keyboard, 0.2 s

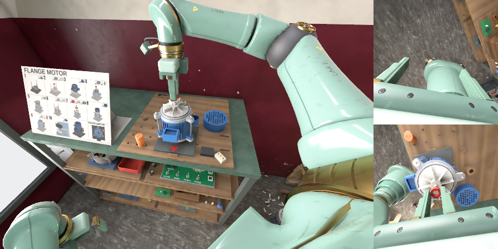R -41 234 408, 0 100 0, 18 0 98, 22. L -334 575 70, 0 100 0, 83 0 56, 110. Base. Head -34 43. Camera 1324, 0 68 74, 100 0 0

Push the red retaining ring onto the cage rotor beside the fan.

R> f7 x11
